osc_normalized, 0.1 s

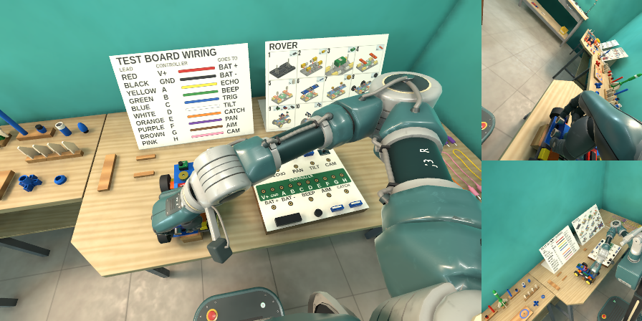R 289 89 885, 7 0 -100, -2 100 0, 24, tips 14 19 124, 15 72 125, 6 45 63, -10 43 56, -22 42 51. Base. Head -10 54. Camera 123 -15 1352, 57 -9 -81, -17 -99 0

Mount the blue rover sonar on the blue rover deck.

[0.003, 0.002, -0.001, 0.000, 0.000, 0.000, 0.48, 0.000, -0.006, 0.001, 0.000, 0.000, 0.000, 0.000, 0.000, 0.000, 0.000, 0.000, 0.000, 0.000, 0.000, 0.000, 0.000, 0.000, 0.000, 0.000, 0.000]
